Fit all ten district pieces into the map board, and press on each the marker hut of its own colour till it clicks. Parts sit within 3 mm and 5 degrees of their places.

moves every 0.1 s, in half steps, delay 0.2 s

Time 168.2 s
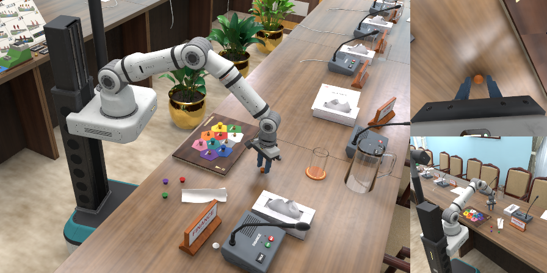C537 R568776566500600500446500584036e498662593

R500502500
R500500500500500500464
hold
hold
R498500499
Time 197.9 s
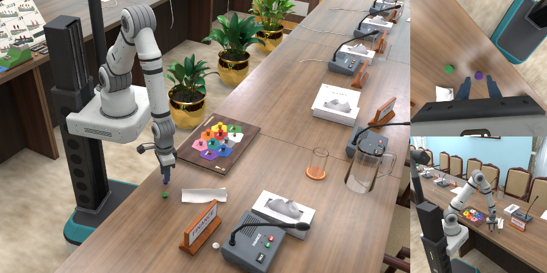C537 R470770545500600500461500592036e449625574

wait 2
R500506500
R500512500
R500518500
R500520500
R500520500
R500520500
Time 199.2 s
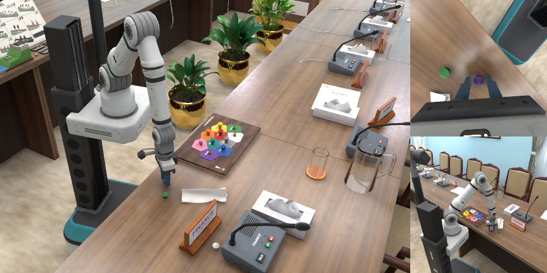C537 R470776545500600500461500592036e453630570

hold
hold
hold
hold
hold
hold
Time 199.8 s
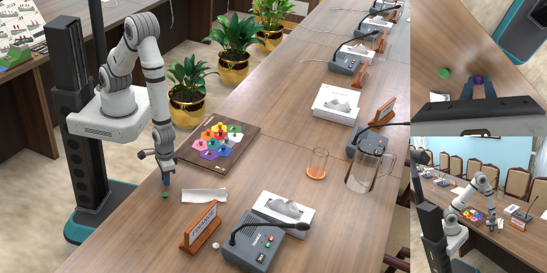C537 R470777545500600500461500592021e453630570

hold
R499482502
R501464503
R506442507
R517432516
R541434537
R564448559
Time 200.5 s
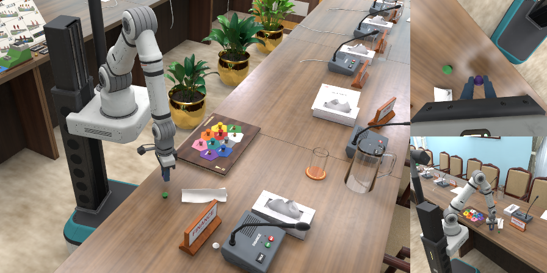C537 R471768546500600500461500592021e449623578

R579470574
R583488580
R587498582501500498500
R588502580
R584502579
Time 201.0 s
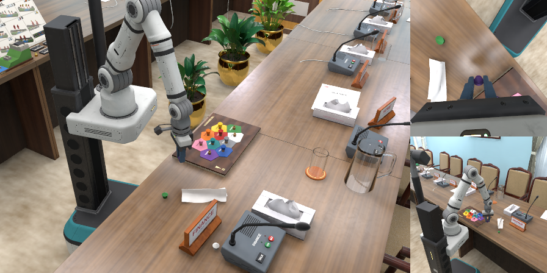C537 R489758563499600499461500592021e455619593

R579504574
R569508564
R556514554
R539520536
R523524523
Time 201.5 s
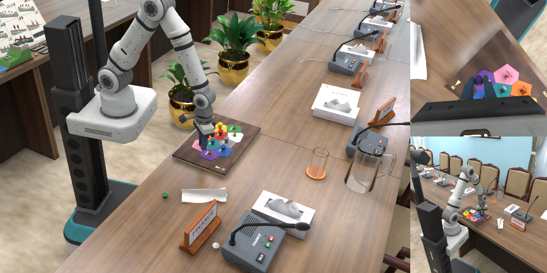C537 R510760583500600499461501592021e466622603

R511522509
R505514504
R500508500
R498504499
hold
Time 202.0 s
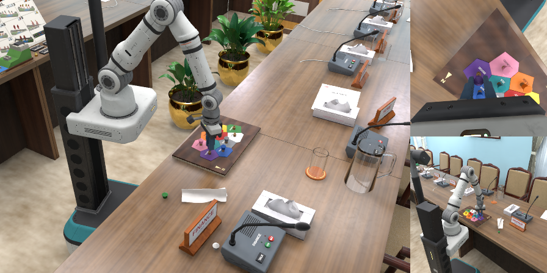C537 R513764586500600500461500592021e471625603

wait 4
R500502500
hold
R500504500
R499504502
R499508502
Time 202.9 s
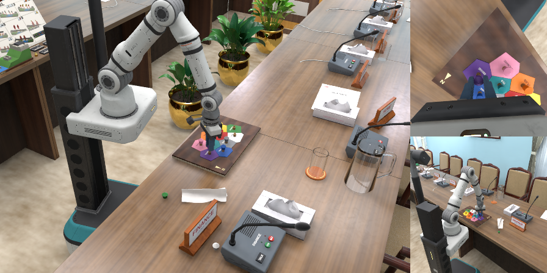C537 R513765586500600500461500592021e471625603

R500512500
R500514500
R500514500
R500512500
R498510499
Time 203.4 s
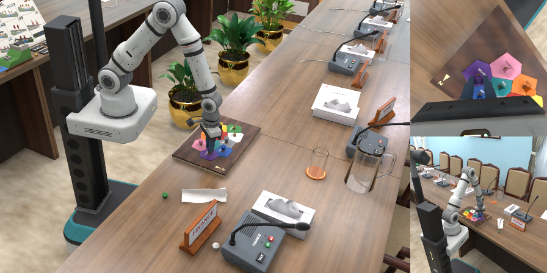C537 R513768586500600500461500592021e473627602

hold
hold
R498504499
R498498499
R498496499
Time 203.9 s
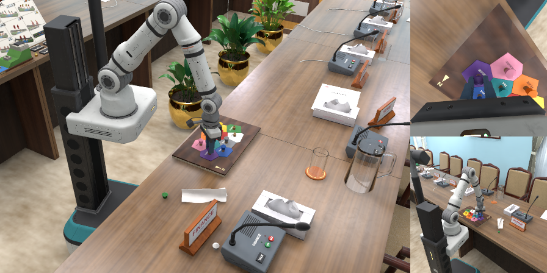C537 R513768586500600500461500592021e473627602

R500494500
hold
hold
hold
hold
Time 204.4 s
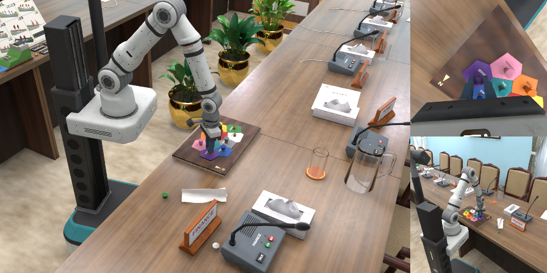C537 R513767586500600500461500592021e473627602

hold
hold
R500502500
R500504500
R500504500500500500515
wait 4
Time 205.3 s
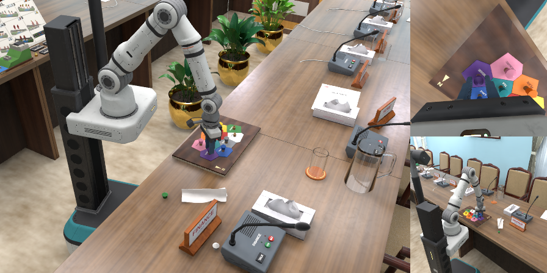C537 R513768586500600500461500592036e473627602

hold
R499484502
R497466497
R483456480500502500500
R468458456500504500500
R452470432500506500500
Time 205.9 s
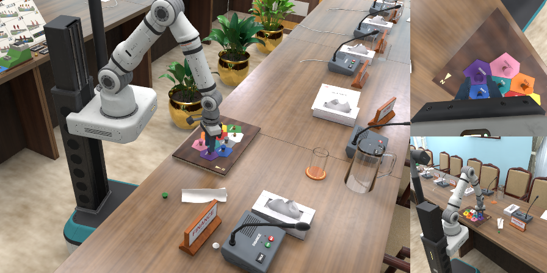C537 R512763585500600500461501592036e469623602

R440484414500508500500
R433496407500508500500
R432500404500506500500
R430500403499508502500
R430500403499508502500
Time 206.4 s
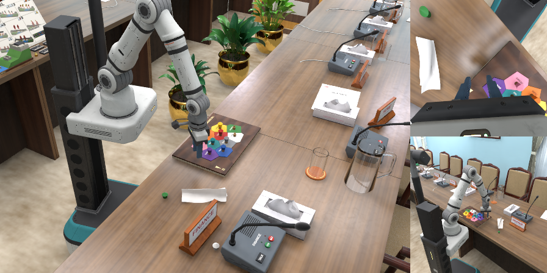C537 R495758561501600500468500595036e458620592

R430500403499508502500
R432502404499508502500
R435506408497508501500
R439512414498506499500
R450524429500504500500
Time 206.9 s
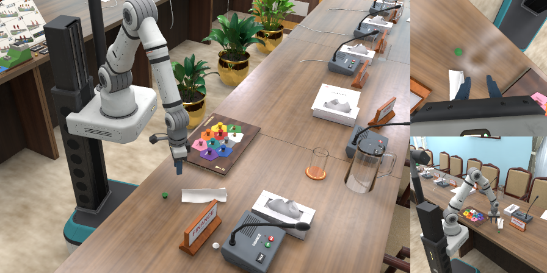C537 R477759536500600500475500597036e448622578

R464536446499504502500
R478542469
R491538485497502501500
R497526497
R500516500
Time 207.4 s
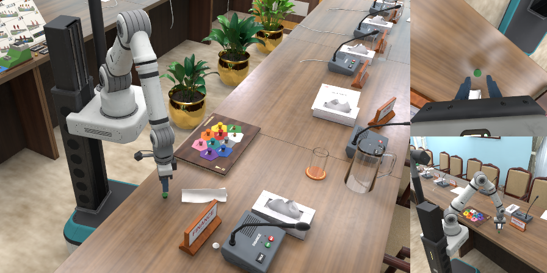C537 R471768526500600500477500597036e447629567

R500510500
hold
hold
hold
hold
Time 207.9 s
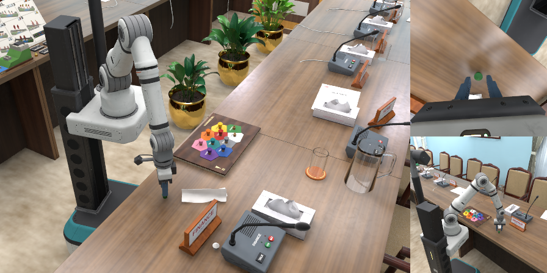C537 R471770526500600500477500597036e448631566

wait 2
R500506500
R500512500
R503518499
R503520499
R500522500
R500520500
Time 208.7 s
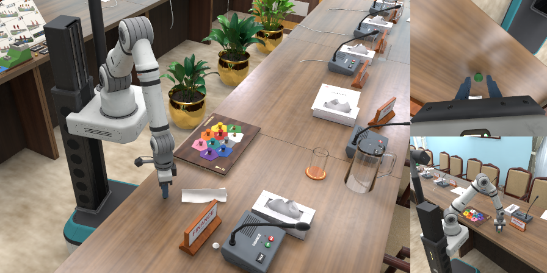C537 R471773526500600500477500597036e449633564

R500514500
R500508500
hold
hold
R500500500500502500464
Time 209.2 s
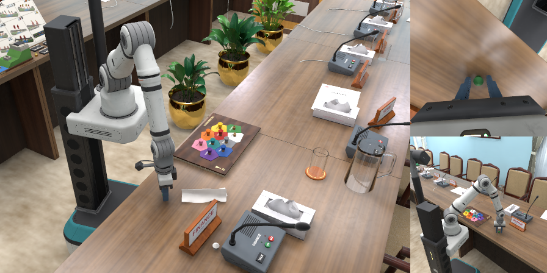C537 R471776526500600500477500597036e450635562

hold
hold
hold
hold
hold
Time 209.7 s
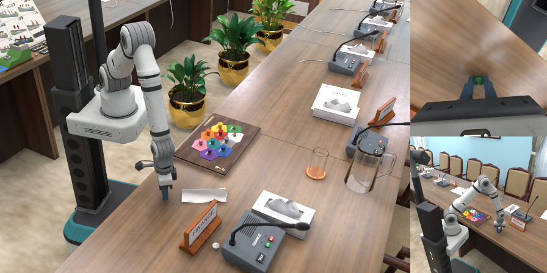C537 R471777526500600500478500598021e450635562

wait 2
R500482500
R501460503
R507438509
R515430521
R533434551
R550450577
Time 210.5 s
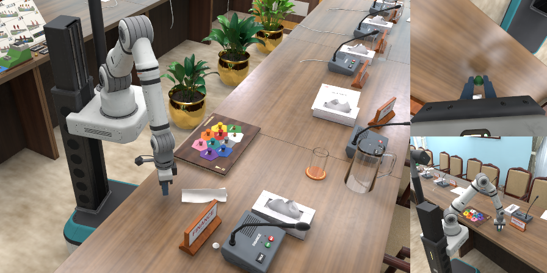C537 R472765528500600499478501598021e447628570

R564472596
R568490602503498499500
R570498603
R570500603
R569500605
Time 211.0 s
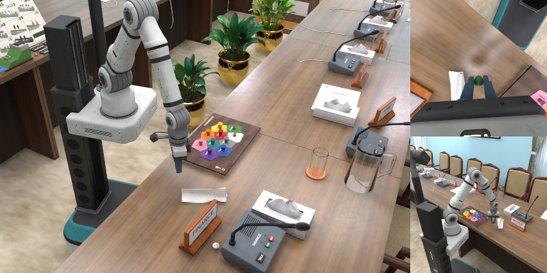C537 R488758552500600500477500597021e453621586

R569502605
R570500603
R570500603
R569502605
R571502606
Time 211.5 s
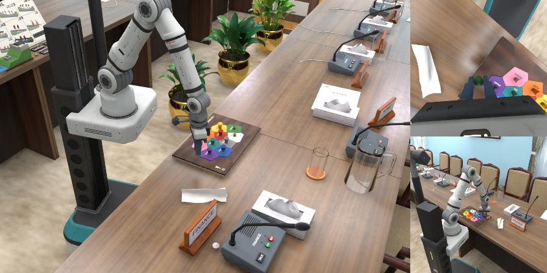C537 R504758576500600499477501597021e463620601

R571502606
R571500604
R570500603
R570502603
R569502600
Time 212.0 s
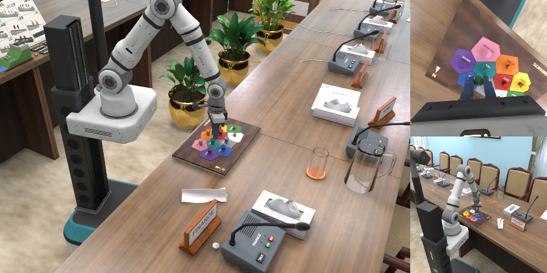C537 R524758606500600499477501597021e472623615

R565504594
R555508582
R546514567
R533520546
R521524528
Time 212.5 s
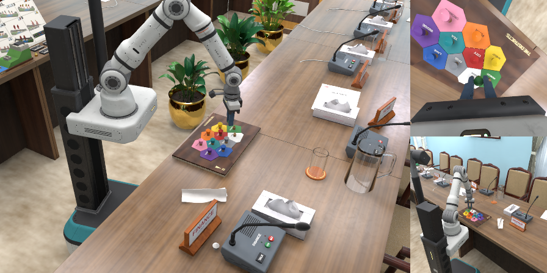C537 R538759628500600499477501597021e480629627

R510522513
R502514505
R497508501
R498504499
hold
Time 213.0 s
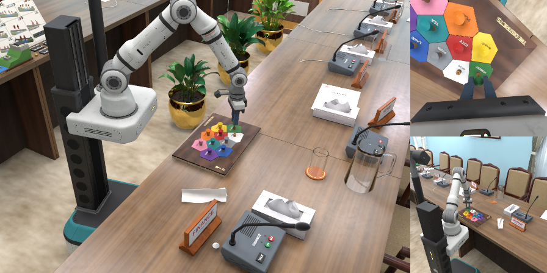C537 R541764633500600500478500597021e484633630

hold
hold
R500500500
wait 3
R500500500
R500502500
R499504497
R499506497
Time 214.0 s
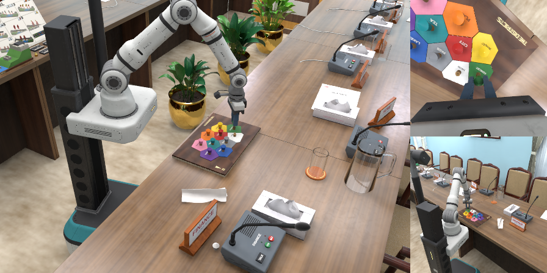C537 R541765633500600500478500597021e484633630

R500508500
R499512502
R500514500
R498514499
R500512500
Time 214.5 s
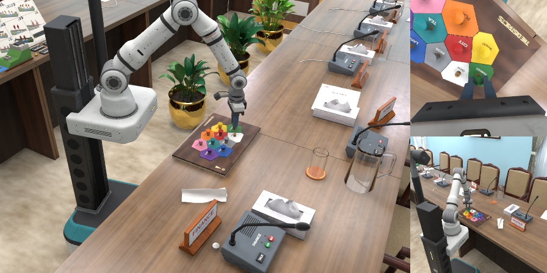C537 R541767633500600500478500597021e486635630

R500510500
hold
hold
R499504502
R499498502
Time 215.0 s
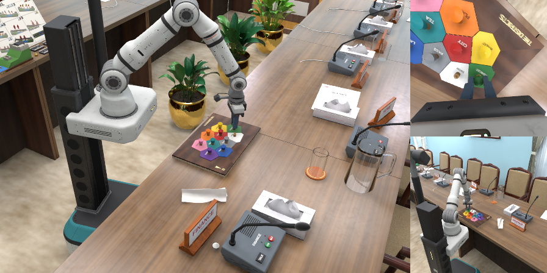C537 R541768633501600500477500597021e486635630

R499496502
R500494500
hold
hold
hold
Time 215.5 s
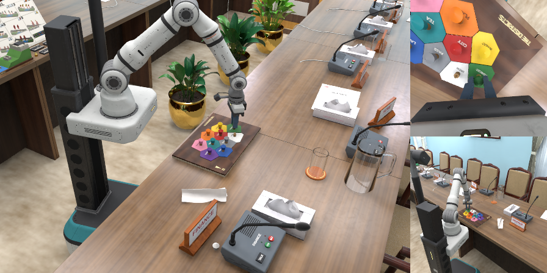C537 R541768633500600500478500597021e486635630

hold
hold
hold
R498502499
R498504499
R500504500500500500515
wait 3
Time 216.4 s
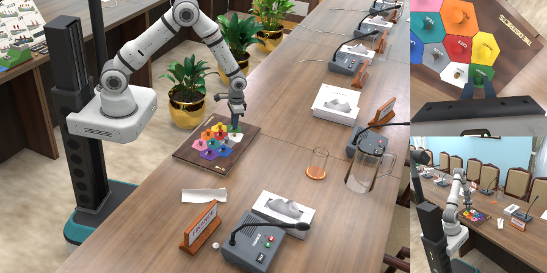C537 R541768633500600500478500597027e486635630

hold
hold
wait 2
R500482500
R500464496
R494452474500504500500
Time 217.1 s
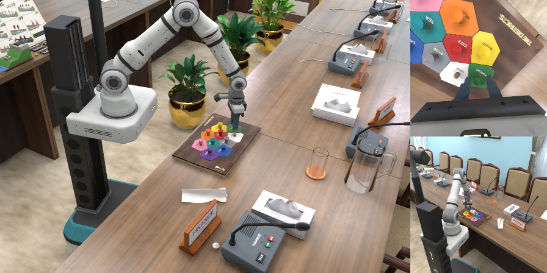C537 R541767633500600500478500597036e485634630

R490452446501508498500
R488462415501512498500
R487474392502512496500
R483484380502514496500
R482486377500516496500
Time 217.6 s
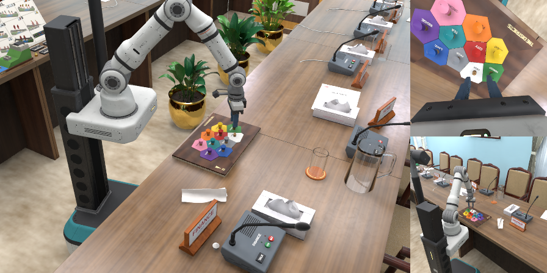C537 R539757617502600501485500599036e478627620

R481486379499516497500
R481486379499516497500
R482488377498516495500
R483486376498516495500
R484486378498516495500
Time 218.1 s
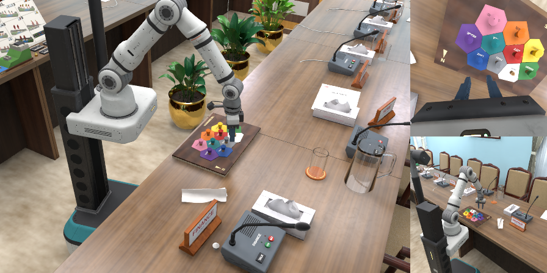C537 R535753584506600501499499600036e473626604

R484488378500518496500
R482488377499518497500
R482486377497518497500
R482486377498518495500
R482488377498518495500
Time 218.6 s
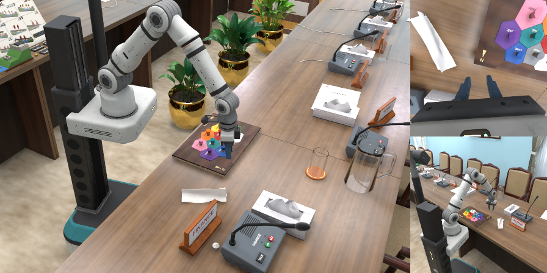C537 R530750552510600499515500599036e468628590

R482488377498518495500
R484486378497518497500
R482486377497518497500
R482488377497516497500
R482488377498516495500
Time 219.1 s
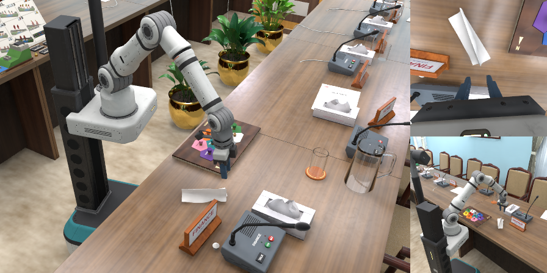C537 R526746517514599496532500595036e465634575

R482486377498516495500
R482486377497516497500
R482490377497516497500
R484498383497514497500
R485510392497512497500
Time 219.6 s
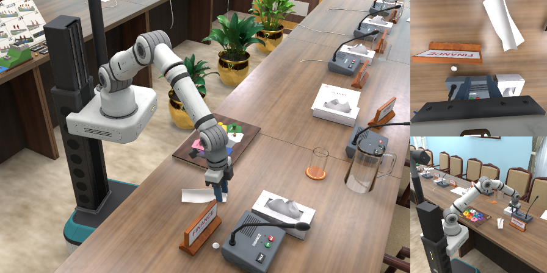C537 R522743488516598493544500590036e462646559

R487530417497512497500
R492546442497510497500
R495548470496506498500
R499542487498504499500
R501528498
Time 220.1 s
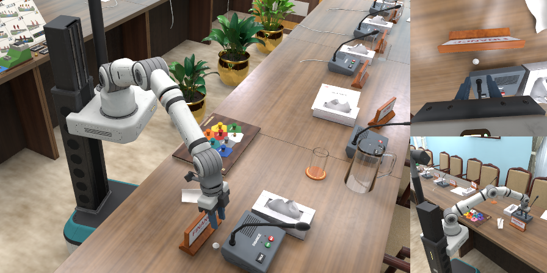C537 R519752468517598489552500585036e462662548

R500518500
R500510500
hold
hold
hold
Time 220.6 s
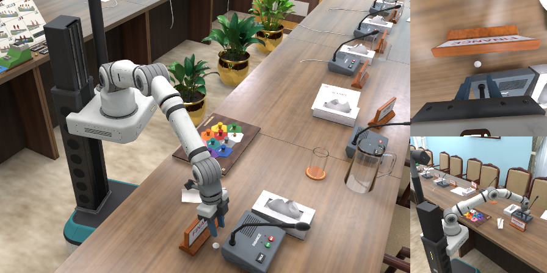C537 R519756467518598489553500585036e463665547

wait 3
R500504500
R500508500
R500518500
R498526499
R498544499
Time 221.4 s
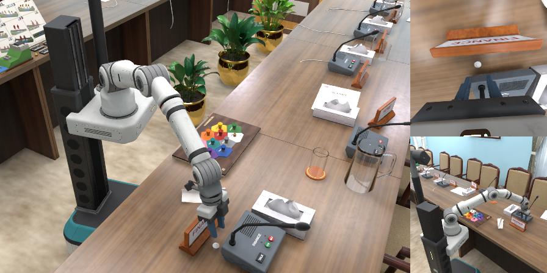C537 R519758467518598489553500585036e463665547

R501558498
R500564500
R500560500
R500546500
R500530500
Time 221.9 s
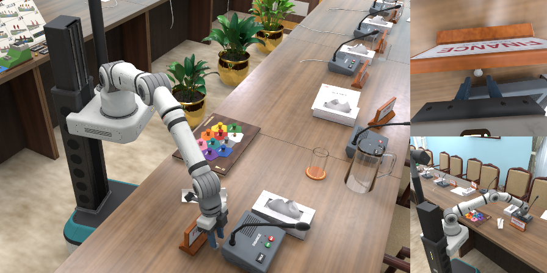C537 R519772467517598489553500585036e464673544

hold
R500502500
hold
R500500500500500500464
hold
hold
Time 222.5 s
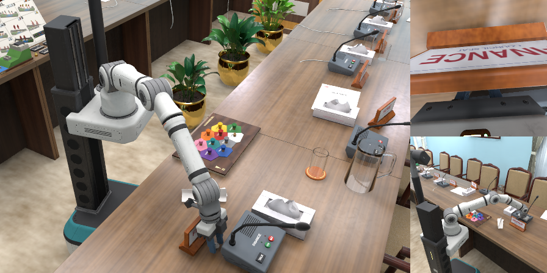C537 R519776467518598489553500585036e465676543

hold
hold
hold
hold
hold
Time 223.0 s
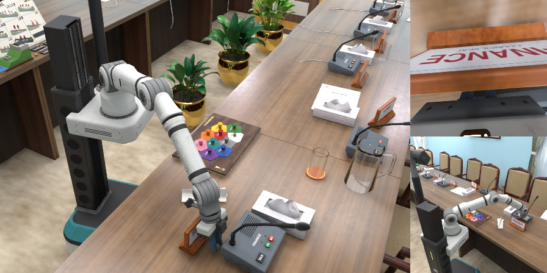C537 R519776467518598489553500585021e465676543

R498482499
R498460499
R500434500
R501418503
R501398503
R502388512
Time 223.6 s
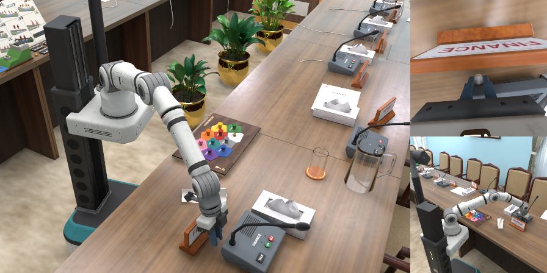C537 R519764467518598489553500585021e463669545

R507402546500502500500
R513430583
R519466610
R519494621502502501500
R519512625
